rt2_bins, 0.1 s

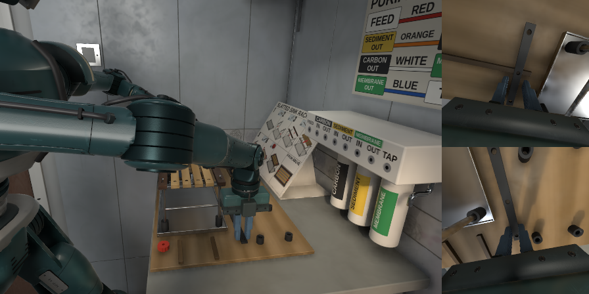R 520 30 21, 0 1 -100, 100 9 0, 15. L 351 406 29, 1 -4 -100, 8 -100 4, 30. Base. Camera 398 -526 432, 11 95 -31, 99 -10 3

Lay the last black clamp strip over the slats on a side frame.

0 128 128 128 128 128 128 255 128 128 128 128 128 128 255 128 128 128
